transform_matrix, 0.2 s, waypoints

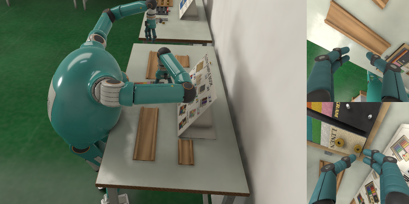R 391 -10 916, 0 -1 -100, 100 1 0, 15, tips 0 -12 142, 12 20 146, -12 20 146. L 450 381 1042, 0 0 -100, 13 -99 0, 40, tips 0 29 145, 12 -28 146, -12 -28 146. Base. Camera -59 -1113 1813, 26 72 -64, 94 -33 1
right matrix: -0.006 1.000 0.003 0.391 1.000 0.006 -0.009 -0.010 -0.009 0.003 -1.000 0.916; gripper: 0.015; thumb: 0.000 -0.012 0.142; index: 0.012 0.020 0.146; middle: -0.012 0.020 0.146
left matrix: 0.992 0.128 -0.005 0.450 0.128 -0.992 -0.003 0.381 -0.005 0.002 -1.000 1.042; gripper: 0.040; thumb: 0.000 0.029 0.145; index: 0.012 -0.028 0.146; middle: -0.012 -0.028 0.146
base: 0.000 0.000 0.000

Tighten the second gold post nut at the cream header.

right matrix: -0.004 1.000 0.003 0.391 1.000 0.004 -0.008 -0.011 -0.008 0.003 -1.000 0.923; gripper: 0.022; thumb: 0.000 -0.020 0.145; middle: -0.012 0.019 0.146
left matrix: 0.992 0.128 -0.005 0.450 0.128 -0.992 -0.003 0.380 -0.005 0.002 -1.000 1.042; thumb: 0.000 0.029 0.146; index: 0.012 -0.027 0.146
